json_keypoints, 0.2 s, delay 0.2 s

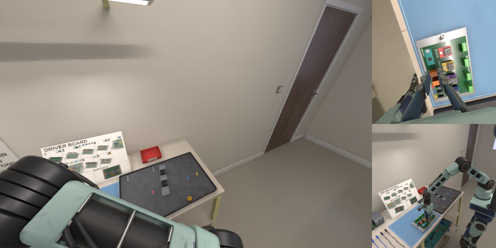R 378 435 58, 0 0 -100, 100 -1 0, 21. Base. Camera 0 94 742, 78 -38 -51, -44 -90 0
{"arm": {"points": [377.8, 434.4, 177.8, 357.6, 434.7, 57.8, 398.2, 434.5, 57.9]}, "base": [0.0, 0.0, 0.000]}

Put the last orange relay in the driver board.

{"arm": {"points": [377.5, 434.5, 165.8, 367.9, 434.7, 45.8, 387.9, 434.5, 45.9]}, "base": [0.2, 0.1, 0.000]}
